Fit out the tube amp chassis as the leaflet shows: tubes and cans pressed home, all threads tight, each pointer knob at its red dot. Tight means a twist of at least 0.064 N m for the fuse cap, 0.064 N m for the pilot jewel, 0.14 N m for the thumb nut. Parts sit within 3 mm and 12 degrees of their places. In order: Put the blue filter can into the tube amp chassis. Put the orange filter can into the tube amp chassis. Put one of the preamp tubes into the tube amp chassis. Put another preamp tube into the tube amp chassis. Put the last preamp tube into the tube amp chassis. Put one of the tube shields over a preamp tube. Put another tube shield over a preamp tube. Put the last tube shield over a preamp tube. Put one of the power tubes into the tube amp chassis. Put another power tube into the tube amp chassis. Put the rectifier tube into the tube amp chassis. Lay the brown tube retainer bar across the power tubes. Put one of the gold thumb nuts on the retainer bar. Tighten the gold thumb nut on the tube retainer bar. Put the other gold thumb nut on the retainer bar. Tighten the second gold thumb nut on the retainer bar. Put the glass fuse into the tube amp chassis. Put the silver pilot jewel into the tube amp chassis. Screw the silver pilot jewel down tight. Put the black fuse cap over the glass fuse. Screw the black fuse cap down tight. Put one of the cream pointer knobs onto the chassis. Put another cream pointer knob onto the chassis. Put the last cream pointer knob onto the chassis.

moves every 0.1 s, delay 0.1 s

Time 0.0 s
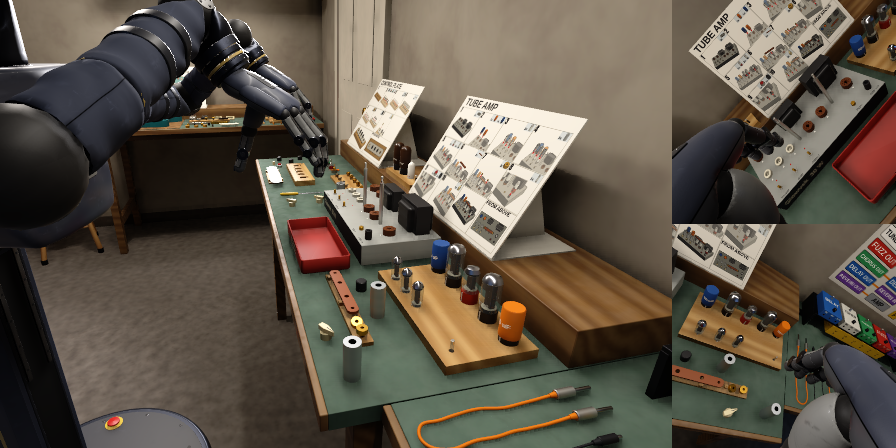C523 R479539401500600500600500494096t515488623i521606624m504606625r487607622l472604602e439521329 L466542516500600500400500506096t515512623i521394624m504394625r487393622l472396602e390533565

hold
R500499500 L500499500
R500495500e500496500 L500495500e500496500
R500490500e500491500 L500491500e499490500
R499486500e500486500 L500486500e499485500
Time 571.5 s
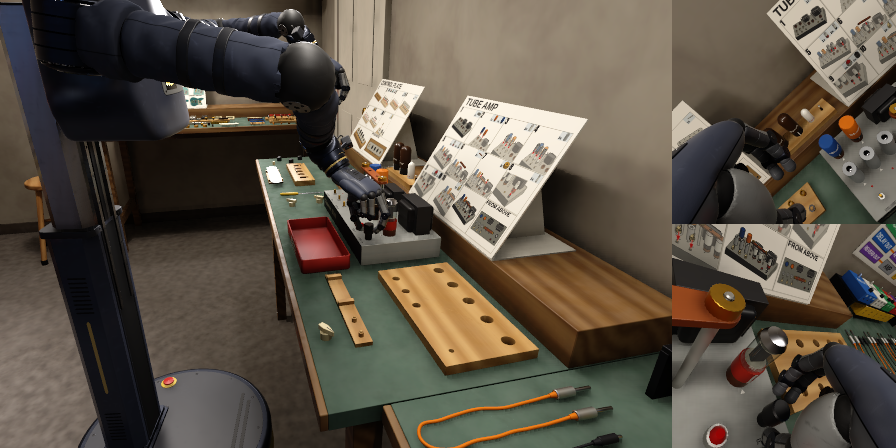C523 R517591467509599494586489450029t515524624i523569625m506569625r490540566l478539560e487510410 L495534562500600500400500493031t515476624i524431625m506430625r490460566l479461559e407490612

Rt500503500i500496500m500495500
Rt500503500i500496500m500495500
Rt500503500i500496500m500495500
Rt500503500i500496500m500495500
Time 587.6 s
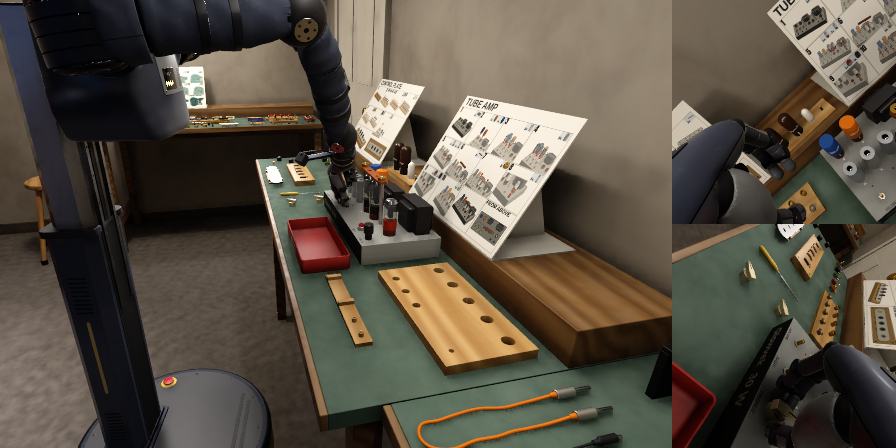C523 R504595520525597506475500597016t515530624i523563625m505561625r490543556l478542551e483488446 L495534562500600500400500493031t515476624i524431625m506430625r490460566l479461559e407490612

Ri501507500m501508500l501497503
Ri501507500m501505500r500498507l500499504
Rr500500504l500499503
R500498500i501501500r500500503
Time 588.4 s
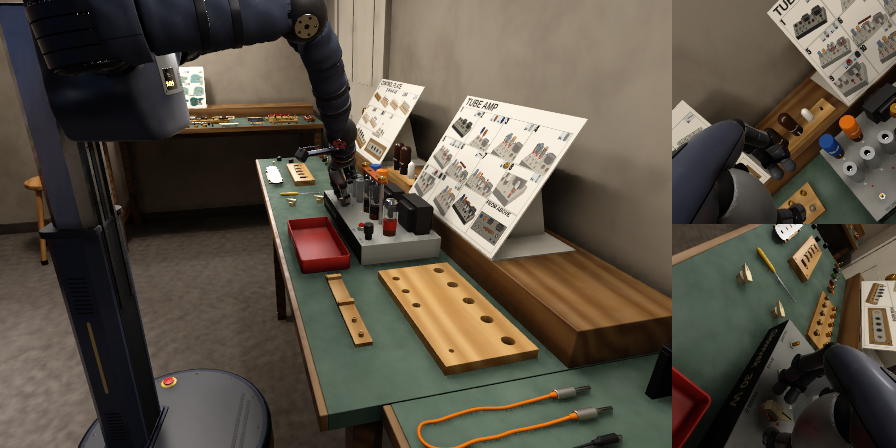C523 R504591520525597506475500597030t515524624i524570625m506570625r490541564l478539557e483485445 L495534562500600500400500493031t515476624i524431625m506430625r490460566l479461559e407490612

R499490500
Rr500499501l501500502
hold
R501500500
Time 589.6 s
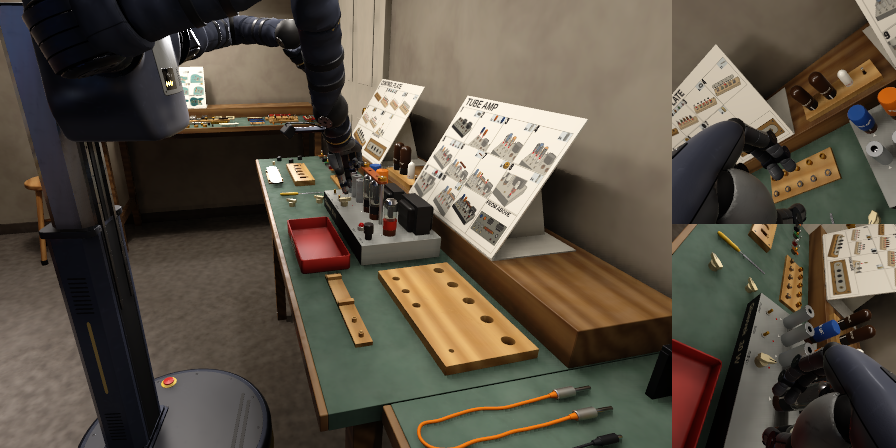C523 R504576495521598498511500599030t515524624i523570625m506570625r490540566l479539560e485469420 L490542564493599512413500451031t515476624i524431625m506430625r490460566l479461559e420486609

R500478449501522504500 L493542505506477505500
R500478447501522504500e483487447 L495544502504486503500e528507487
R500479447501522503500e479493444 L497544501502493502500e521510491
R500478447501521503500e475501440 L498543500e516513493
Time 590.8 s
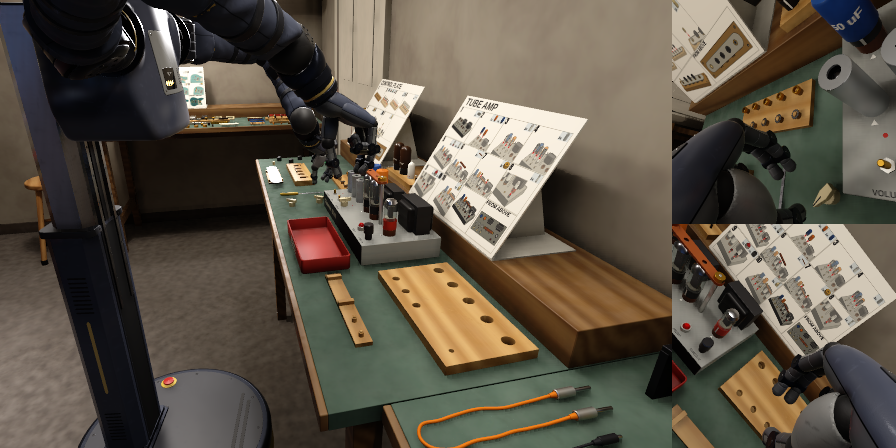C523 R505547427504600495588499547030t515524624i523569625m506570625r490540566l479539560e448478348 L486595567480597517435500424031t515476624i524431625m506430625r490460566l479461559e446503597

R501477446502521501500
R501478448503521501500
R500480454502519501500
R501488471501512501500
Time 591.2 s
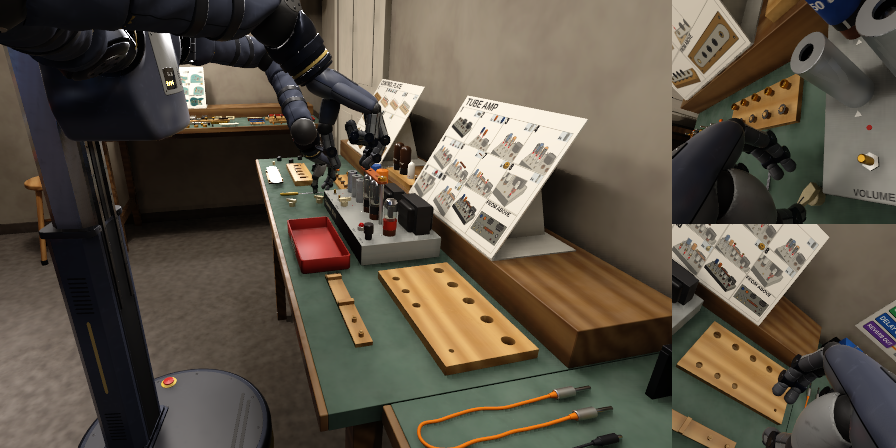C523 R505538405501600499599499517030t515524624i523569625m506570625r490540566l479539560e429487338 L486601567480597517435500424031t515476624i524431625m506430625r490460566l479461559e447505596

hold
R502500499
hold
L499500500500499500500
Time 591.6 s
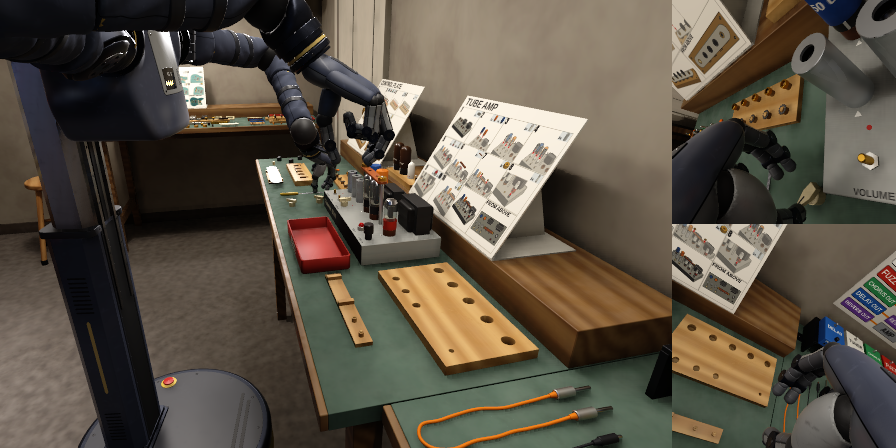C523 R505535397500600500600500506030t515524624i523569625m506570625r490540566l479539560e425489337 L487600567480597517435500424031t515476624i524431625m506430625r490460566l479461559e447505596

L497502498500493500500
L496506498500488500500
L497511498501488500500
L498515499500491500500
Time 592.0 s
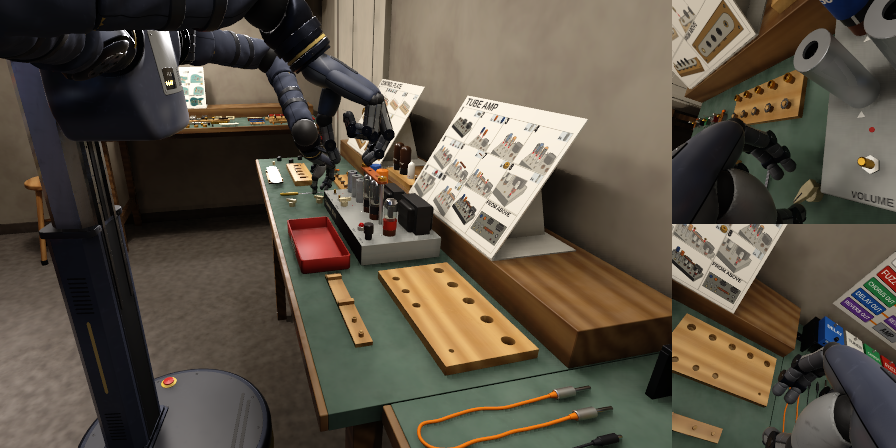C523 R505535397500600500600500506030t515524624i523569625m506570625r490540566l479539560e425489337 L485602566479597515442500418031t515476624i524431625m506430625r490460566l479461559e449507595

L499517500500495500500
L499515500
L499509500
L500503499
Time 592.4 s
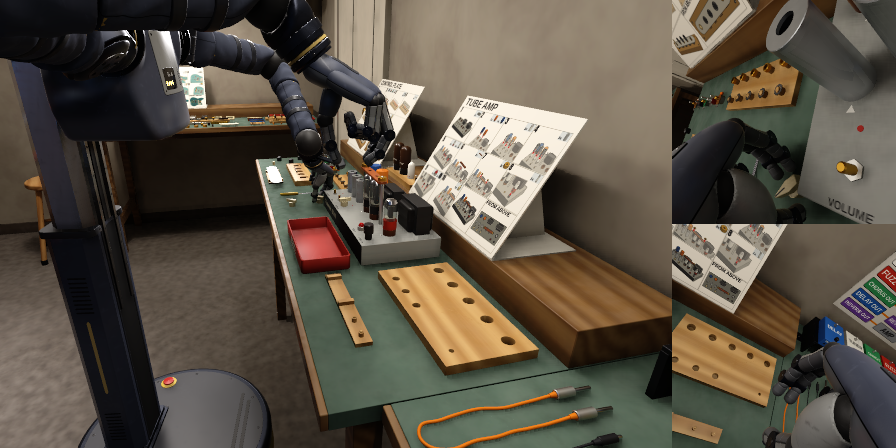C523 R505535397500600500600500506030t515524624i523569625m506570625r490540566l479539560e425489337 L485608566478597513450500413031t515476624i524431625m506430625r490460566l479461559e451511592

Li500499500
Lt500496500i500503500m500504500
L500502500t500495500i500504500m500505500
Lt500495500m500505500
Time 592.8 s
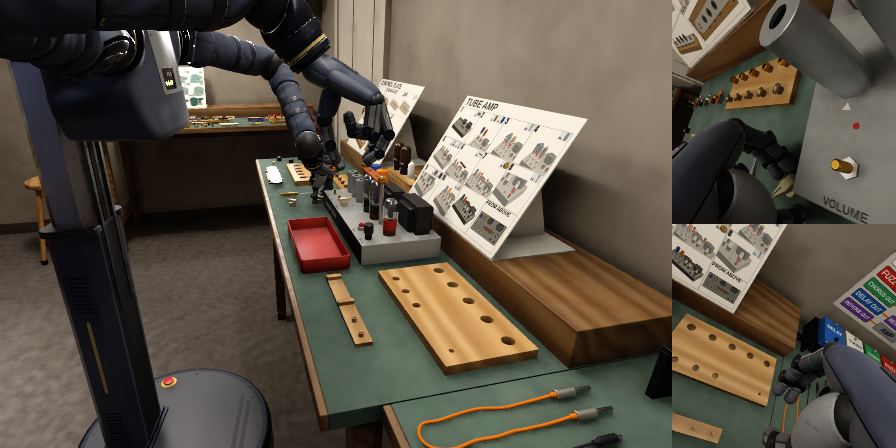C523 R505535397500600500600500507030t515524624i523569625m506570625r490540566l479539560e425489337 L485609566478597514450501413030t515476624i523431625m506431625r490460566l479461559e451512592

Lt500496500i500504500m500505500
Lt500496500i500505500m500505500
Lt500496500m500505500
Lt500496500i500505500m500505500
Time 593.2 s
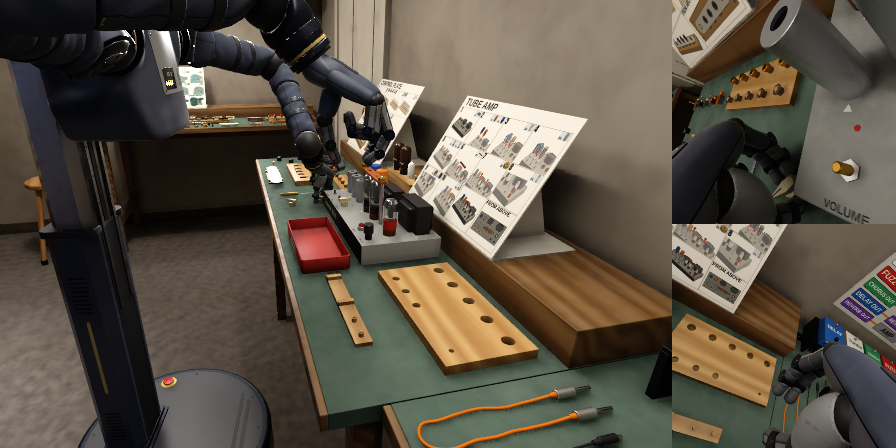C523 R505535397500600500600500507030t515524624i523569625m506570625r490540566l479539560e425489337 L485608566478597514450501413019t515470624i523433626m506438625r490460566l479461559e451512592

Lt500496500i501506500m500505500
Lt500501500i501506500m500500499
Li500507499m500499499
Li500508499
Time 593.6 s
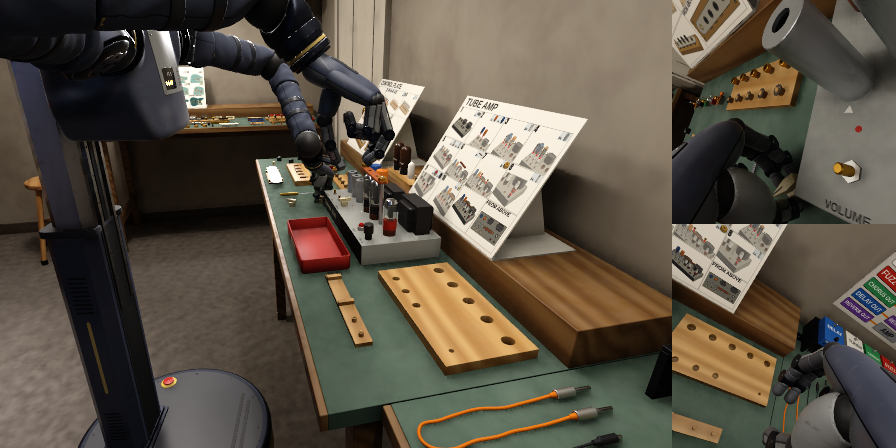C523 R505535397500600500600500507030t515524624i523569625m506570625r490540566l479539560e425489337 L485608566478597514450501413015t515469625i524436626m506440626r490460566l479461559e451512592

Lt500498499i500504499
Lt501492498i500504499m500503499
L498502499t501486496i499505498m500505498r500500497l500500498
L498495499t502485496i498508498m500506498l501500497
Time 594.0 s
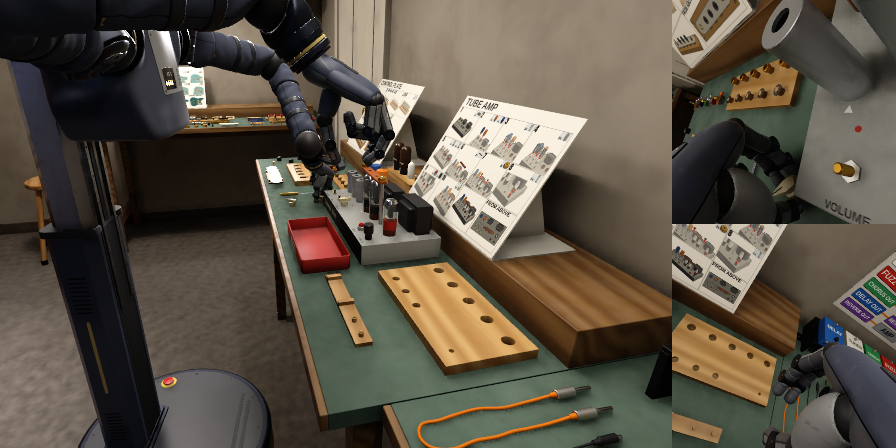C523 R505535397500600500600500507030t515524624i523569625m506570625r490540566l479539560e425489337 L485608566478597514450501413014t515468624i524438626m506441625r490460566l479461559e451512592

L499489499i498509497r500500497
L500490500t501490497i498508497m499504498r500500497l501499497
Lt501492498i499507498m499503499r500500497
L499499500r500500497l500500498
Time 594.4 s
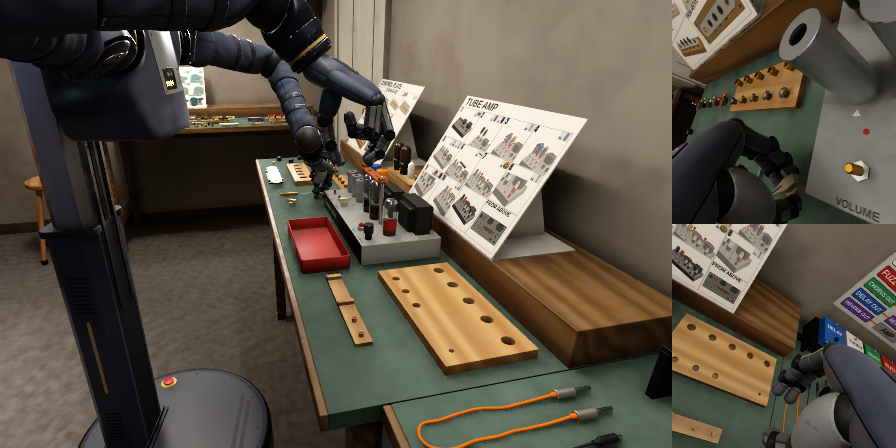C523 R505535397500600500600500506030t515524624i523569625m506570625r490540566l479539560e425489337 L485605566478597513450500414012t515467624i524438626m506442624r490460562l479460556e450510593

Lr500500497l500500498
L500498500l500500498
L501486500500501500500
L501473499500505500500r500499498l500499498e495484507
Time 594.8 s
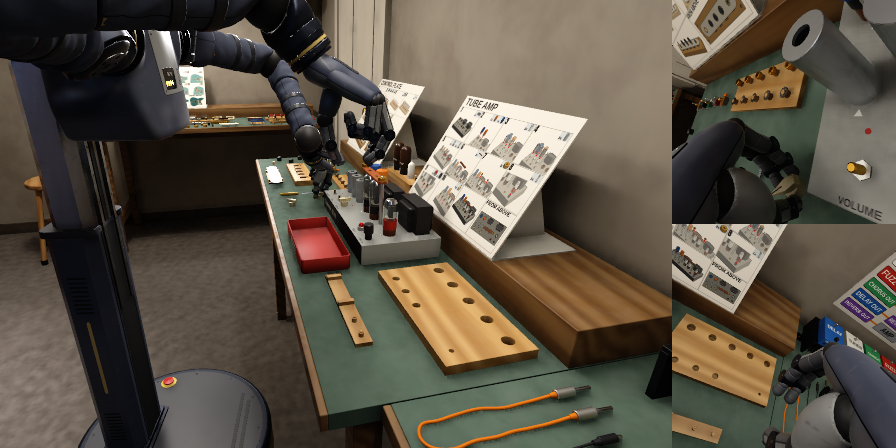C523 R505535397500600500600500507030t515524624i523569625m506570625r490540566l479539560e425489337 L485604566478597513450500414012t515467624i524439626m506442625r490460559l479460553e450510593

L502464496500515500500e491478510
L503464493500525501500
L505474490500531500500r499499499l500499499e479489516
L505486490500533500500t502490497
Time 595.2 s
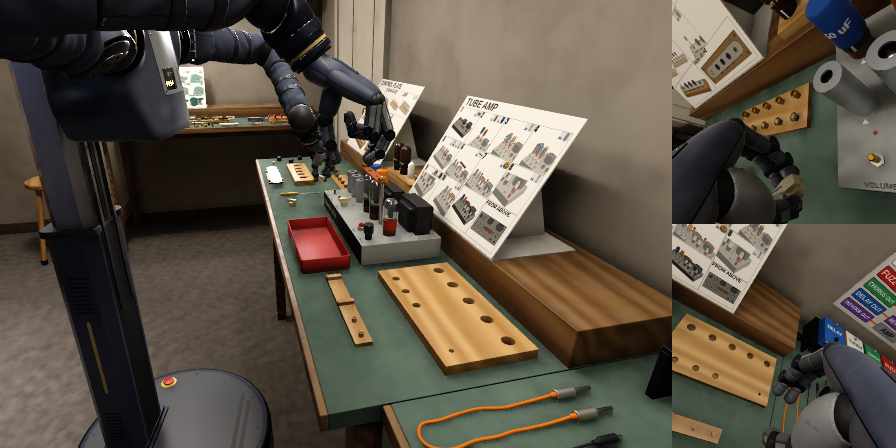C523 R505535397500600500600500507030t515524624i523569625m506570625r490540566l479539560e425489337 L486590564482597519429500430012t515467624i524439626m506442625r490459557l479459551e445502598

L505494491500534500500t502488496i498508497m500504498r499498499e477500513
L506497491500534500500t502487496e475500514
L504499491499534500500m500505498
L504499490499535500500i499509497r500499500
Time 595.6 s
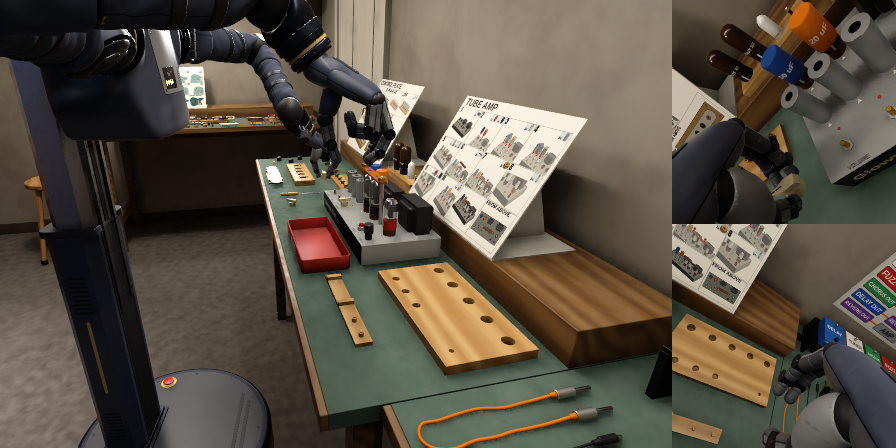C523 R505535398500600500600500507030t515524624i523569625m506570625r490540566l479539560e425489337 L489587560493596525404500473012t515467624i524438626m506442624r490458556l478458551e436501603

L504498491499535500500m500504498e473501510
L505498491499534499500e473499511
L505498492499534499500
L505498492499535500500
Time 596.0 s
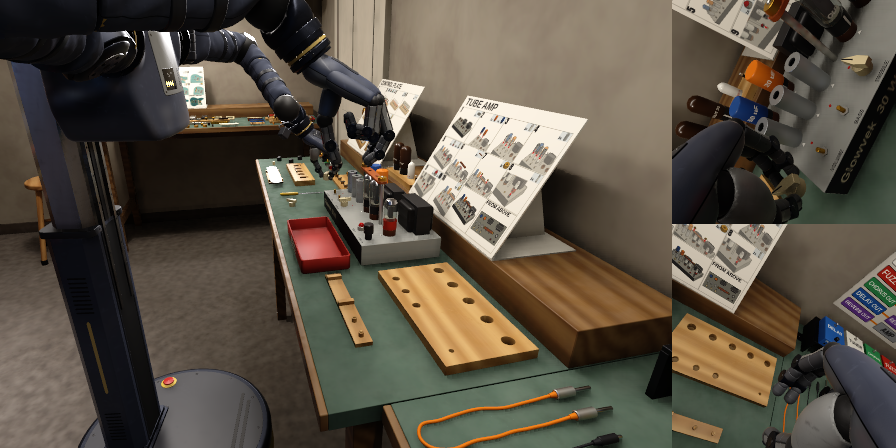C523 R505535397500600500600500506030t515524624i523569625m506570625r490540566l479539560e425489337 L491586556506597525403500524011t515467624i525439626m506442624r490457556l478458551e425500608

L504499492500535501500e488495504
L505498491499534500500e493497502
L505498492499530500500e500494501
Re500501500 L505498493499527500500e510487497
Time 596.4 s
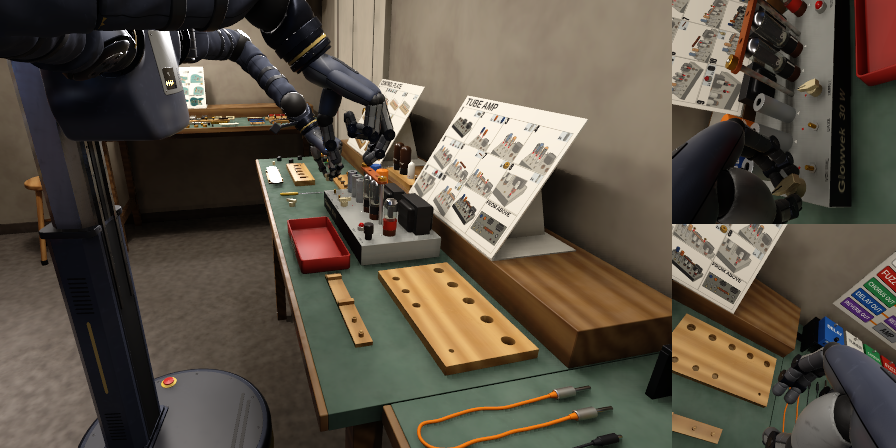C523 R505535397500600500600500507030t515524624i523569625m506570625r490540566l479539560e425489337 L494585552517597519427499568011t515467624i525439626m506442624r490457556l478458551e420498609

Re500502500 L505499494499525500500e517481495
L505498496500521500500e517481494
L504499497501518500500e513489495
L503499497500517500500t502491498i498507498m500503499e507502497
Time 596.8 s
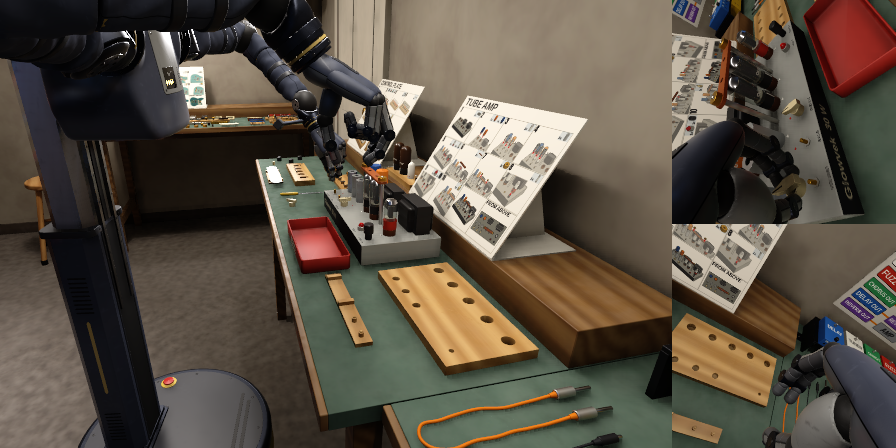C523 R505535397500600500600500507030t515524624i523569625m506570625r490540566l479539560e425489337 L496585549522597512453500589011t515467624i525439626m506442624r490457556l478458551e426492608

Re499498500 L502503496499516500500t502492498m500502499
Re500497500 L501509496499514500500e501518500
L501512497500511500500e502518499
L500508498t501490497m500503499
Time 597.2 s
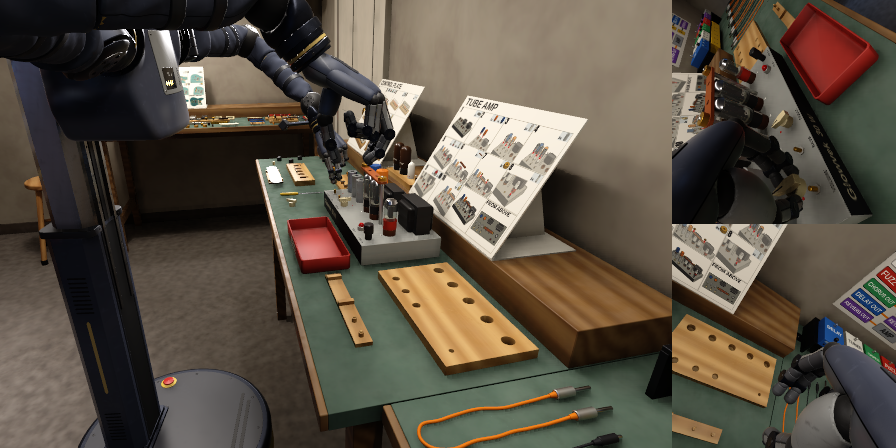C523 R505535398500600500600500507030t515524624i523569625m506570625r490540566l479539560e425489337 L497587548524597507474500596012t515467624i524438626m506442624r490457556l478458551e428495607

Lt501491498
Lm500502500
L499500500m500502499
L500502501500498499500
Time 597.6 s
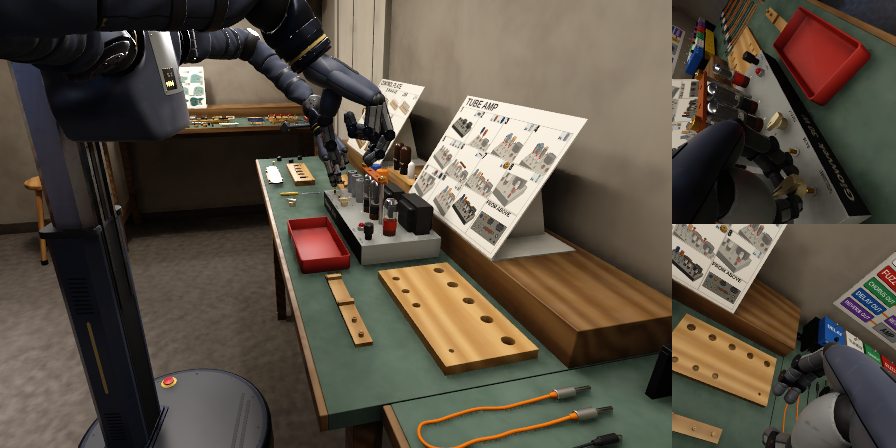C523 R505535397500600500600500507030t515524624i523569625m506570625r490540566l479539560e425489337 L497588547525597506476500597012t515467625i524439626m506442625r490457556l478458551e429497607

L502505502500494500500e499503500
L503507502500493500500e500504500
L501508501500495500500e500504500
L500507500e502503499
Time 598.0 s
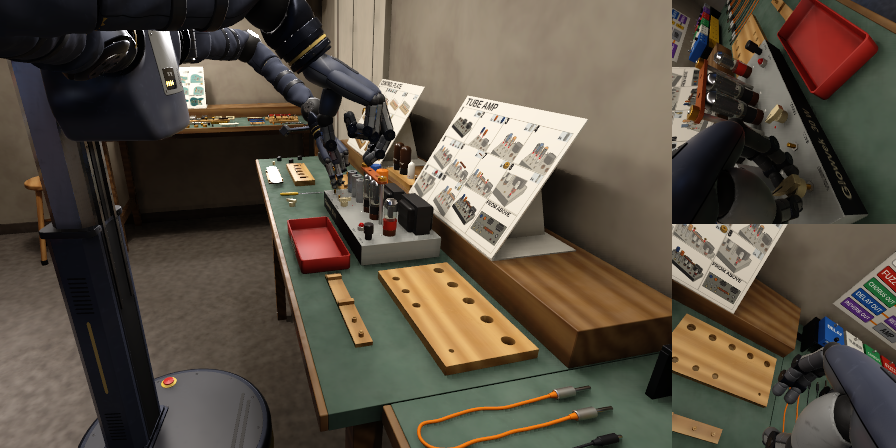C523 R505535398500600500600500507030t515524624i523569625m506570625r490540566l479539560e425489337 L498591548524597508469500595012t515467625i524439626m506442624r490457556l478458551e429498606

L500507500
L500508500t502491497m500503499
Lt502488496i499506498
L500506501t503485495i499507498
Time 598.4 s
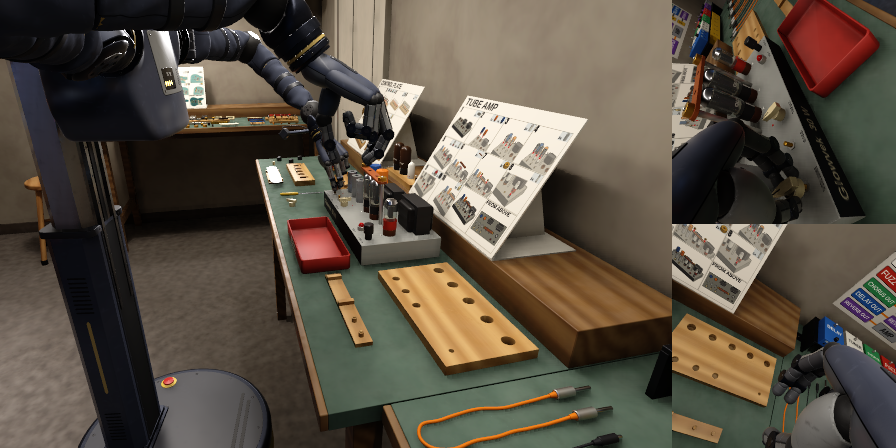C523 R505535397500600500600500507030t515524624i523569625m506570625r490540566l479539560e425489337 L498592548525597508468500595012t514468625i524440625m506443624r490457556l478458551e430499606

Lt503485496
hold
L499504501
L500501500
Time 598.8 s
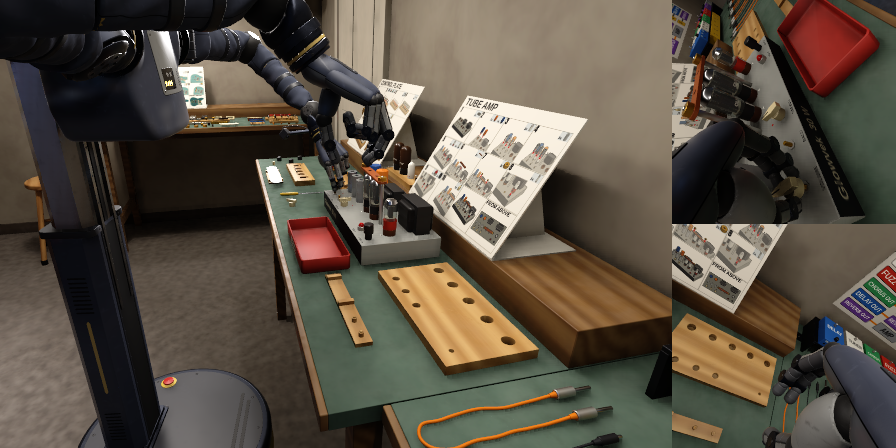C523 R505535397500600500600500507030t515524624i523569625m506570625r490540566l479539560e425489337 L498592548525597508468500595012t514468624i524440625m506443624r490457556l478458551e429499606

L500498500
L500495500e496503501
L499494500t503488497e494503502
L499496500t503490497i498507498m500503499
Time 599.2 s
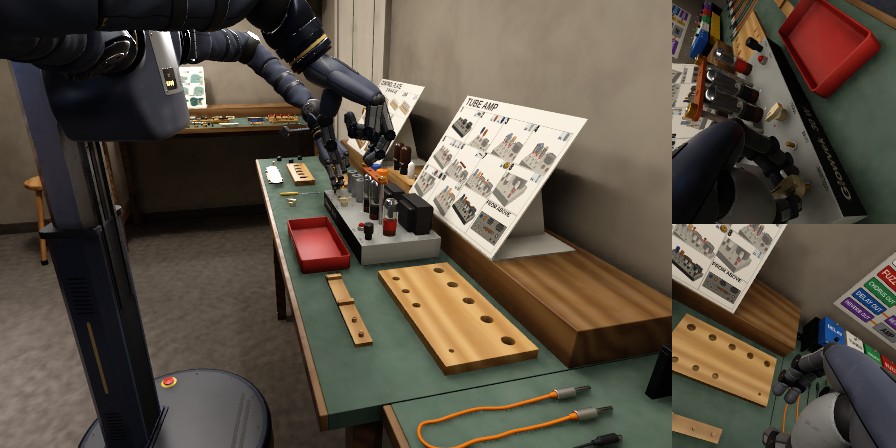C523 R505535397500600500600500506030t515524624i523569625m506570625r490540566l479539560e425489337 L498591548524597508468500595012t514467624i524439626m506442624r490457556l478458551e429500607

hold
Lt502490497
hold
hold
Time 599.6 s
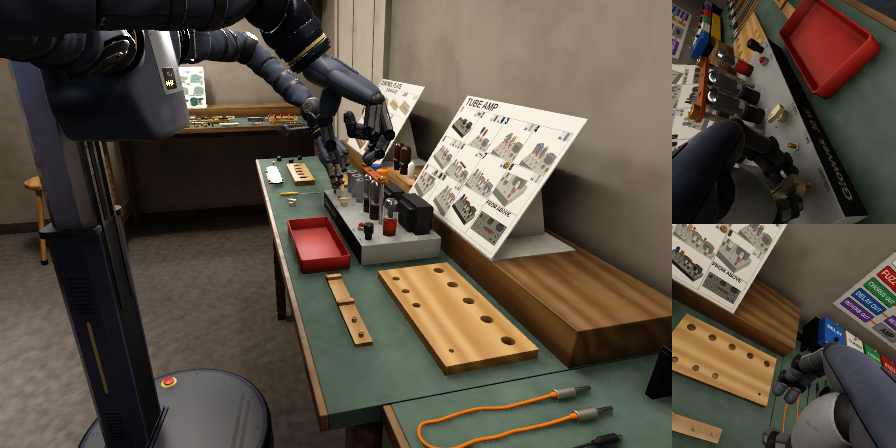C523 R505535397500600500600500506030t515524624i523569625m506570625r490540566l479539560e425489337 L498590548524597508469500595012t515467624i524438626m506442625r490457556l478458551e428500607

L500502500
L500504499
L500505499
L500505500
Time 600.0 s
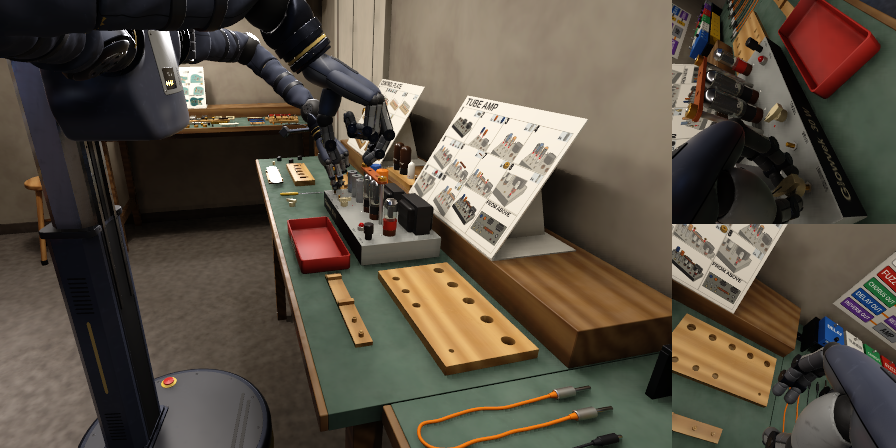C523 R505535397500600500600500507030t515524624i523569625m506570625r490540566l479539560e425489337 L498591548524597508468500595012t515467624i524438626m506442625r490457556l478458551e428500607

L500506500
L499507500
L500505500
hold
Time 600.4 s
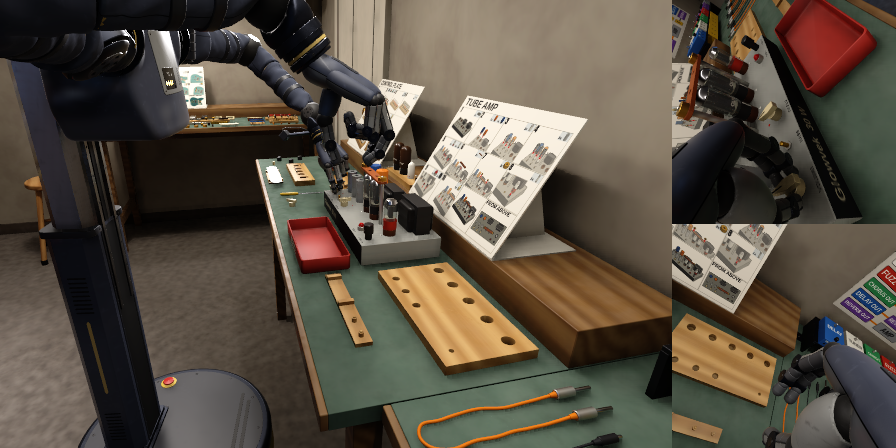C523 R505535397500600500600500507030t515524624i523569625m506570625r490540566l479539560e425489337 L498594548524597508469500595011t516467624i523439626m506442625r490457556l478458551e429501606

hold
hold
L500505500t500486496i499509497m500504498
L500509500t501485496m500505498
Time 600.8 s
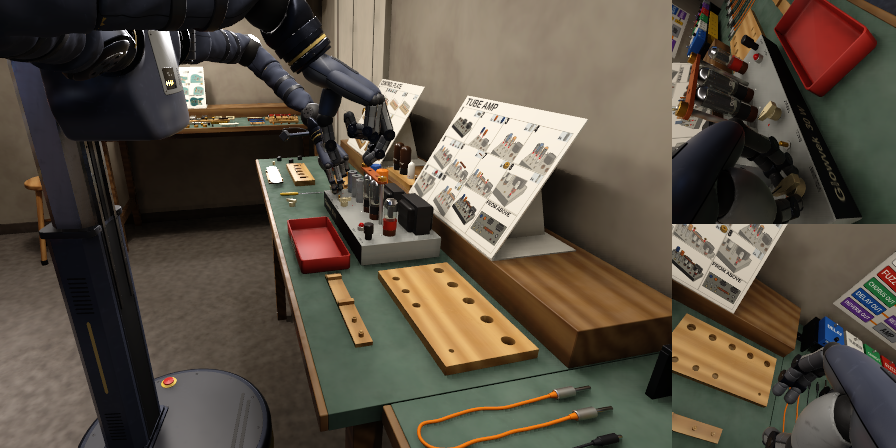C523 R505535397500600500600500507030t515524624i523569625m506570625r490540566l479539560e425489337 L498594548524597508469500595012t516467624i524438626m506442625r490457556l478458551e429501606

L500508500
Lt502482494i499509497
Lt502479493i498510497m500505498
Lt503477492
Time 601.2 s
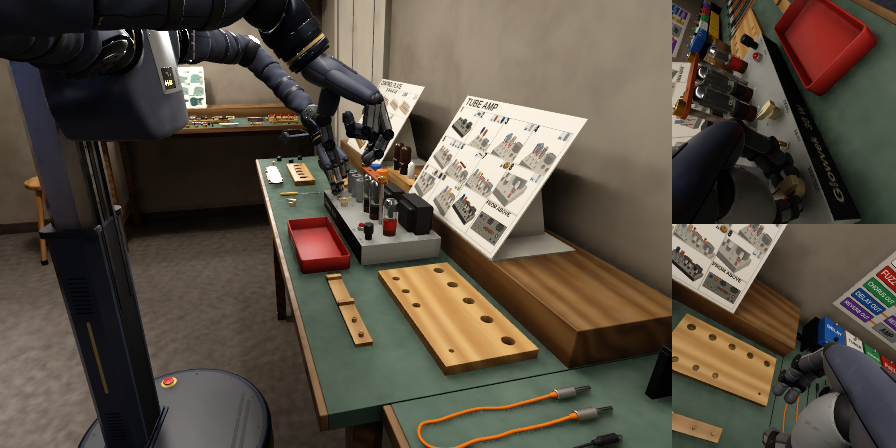C523 R505535397500600500600500507030t515524624i523569625m506570625r490540566l479539560e425489337 L498595547525597508468500595011t515468625i524440625m506444624r490457556l478458551e430502606

L499506501i498510497
L500503501t503478492m499506497
L500500501t502484495i499508498m500505498
Lt501495499i499503499m500502499
L500500500t500502500i499500500m501499500
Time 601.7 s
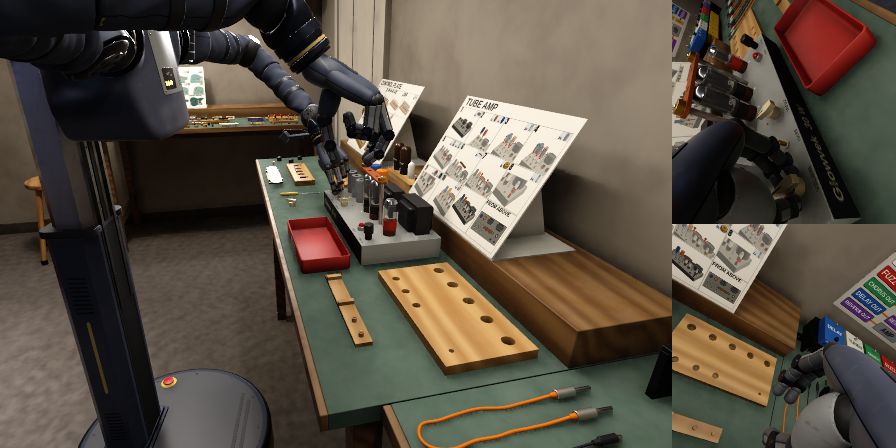C523 R505535397500600500600500507030t515524624i523569625m506570625r490540566l479539560e425489337 L498595548524597508468500595011t515467624i524439626m506443624r490457556l478458551e429502606

Lt499503500i499499500m500498500
Lt499504500i500497500m500497500
Lt500504500i500496500m500496500
Lt500506500i500492499m500489500r500502503l500501504
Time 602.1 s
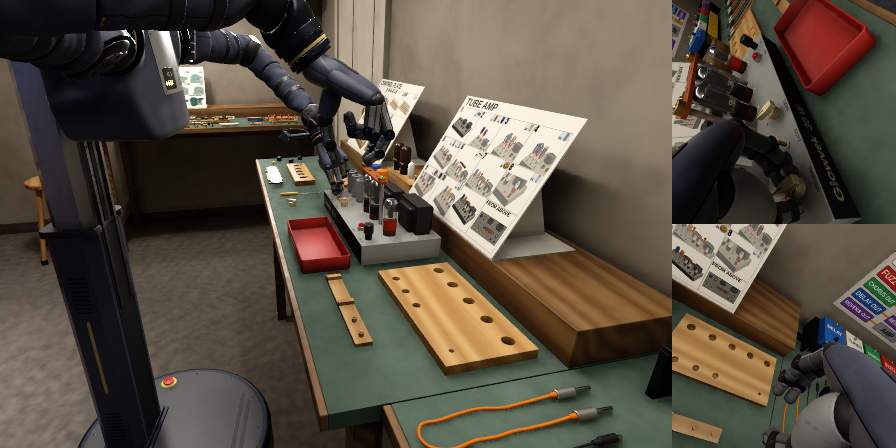C523 R505535397500600500600500506030t515524624i523569625m506570625r490540566l479539560e425489337 L498595548524597508469500595016t515470625i524437626m506441625r490457556l478458551e429502606

Lm500491500r500503504l500501503
Lr500502506l500502506
Lt500501500i500499500r500501503l500500503
L500498500i500501501r500500502l500500503
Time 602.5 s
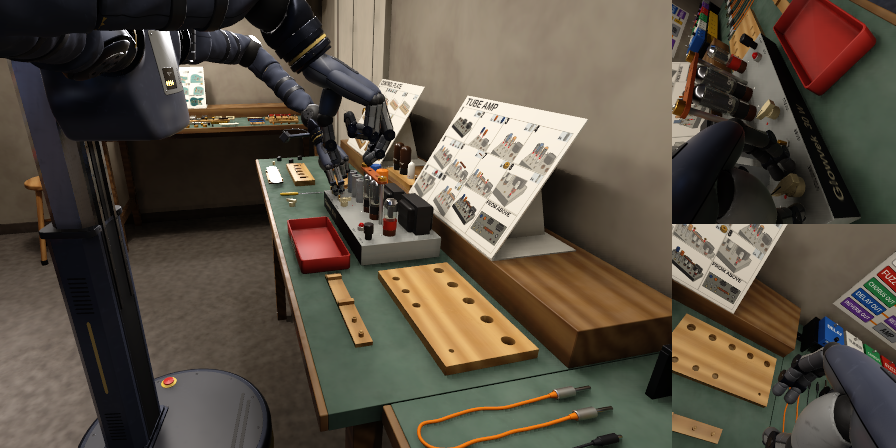C523 R505535397500600500600500507030t515524624i523569625m506570625r490540566l479539560e425489337 L498595548524597508469500595031t515476625i524429625m506431625r490460560l478460554e429502606

L500491500r500500502
L499484500i500501500l500500502
L499481500r500500502
L500482499r500500502l501500501
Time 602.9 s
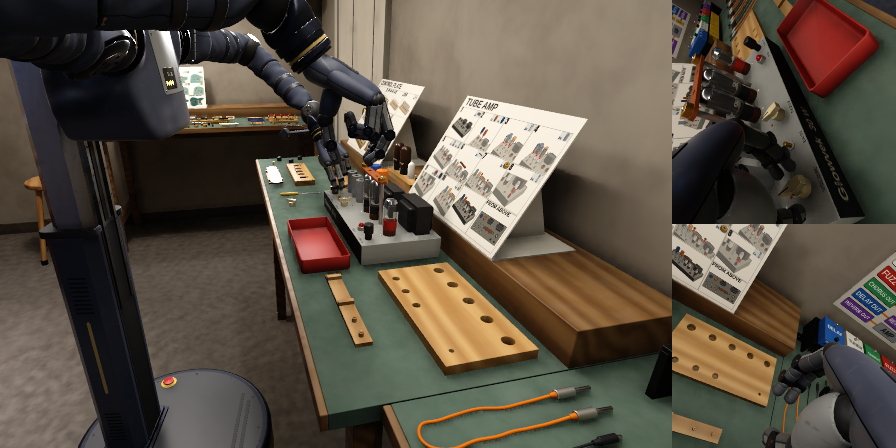C523 R505535398500600500600500507030t515524624i523569625m506570625r490540566l479539560e425489337 L498591548524597508468500595031t514476625i524430626m506431625r490460563l478460558e428501607

L501489500r500500502
L500497500r500500502l501501501
hold
hold
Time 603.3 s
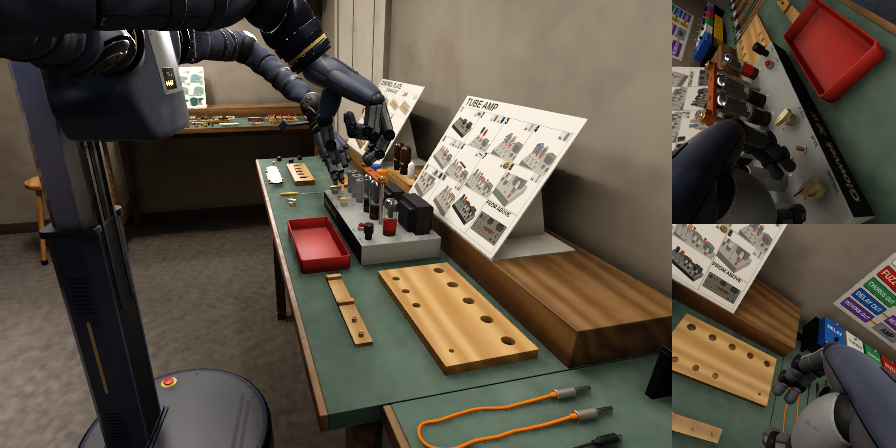C523 R505535397500600500600500507030t515524624i523569625m506570625r490540566l479539560e425489337 L498586548524597508468500595031t514476625i524430625m506431625r490460565l479460559e426499607

hold
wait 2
L500500499
hold
hold
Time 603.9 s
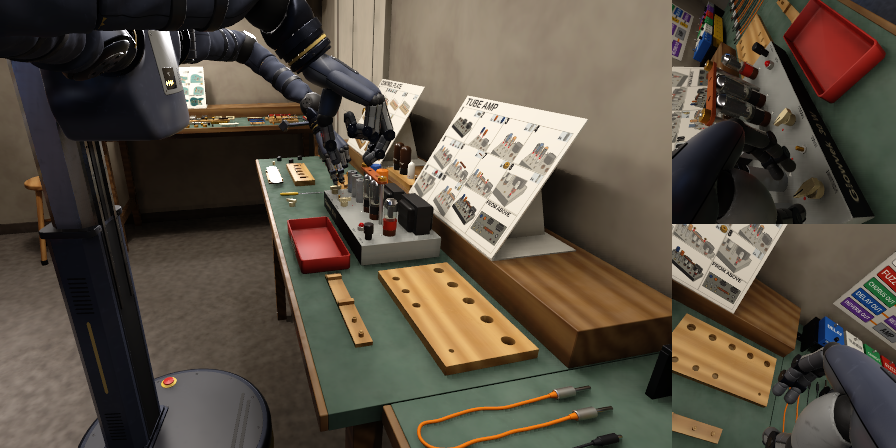C523 R505535397500600500600500507030t515524624i523569625m506570625r490540566l479539560e425489337 L498587548524597508468500595031t514476625i524430625m506431625r490460566l479461560e426499607

hold
L497495501500493500500
L493491502500486500500e487498504
L491494503500481500500e482504505
